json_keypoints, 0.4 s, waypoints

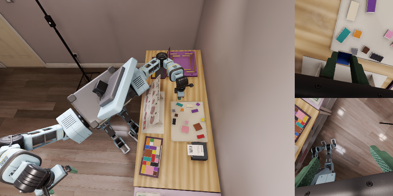R 358 -398 530, 0 0 -100, 0 -100 0, 110. L 318 486 160, 1 0 -100, 72 -70 1, 28. Base. Camera 690 -109 1310, -41 30 -86, 69 72 -7
{"right": {"points": [358.3, -398.0, 649.9, 358.2, -332.9, 529.9, 358.3, -462.9, 529.8]}, "left": {"points": [317.3, 486.5, 280.4, 335.4, 469.3, 160.5, 300.6, 502.9, 160.2]}, "base": [0.0, 0.0, 0.000]}

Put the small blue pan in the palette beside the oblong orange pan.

{"right": {"points": [358.2, -398.1, 650.0, 358.2, -333.1, 529.9, 358.2, -463.1, 530.0]}, "left": {"points": [192.0, 552.7, 328.5, 207.7, 536.9, 208.6, 176.8, 567.6, 208.5]}, "base": [0.0, 0.1, 0.000]}
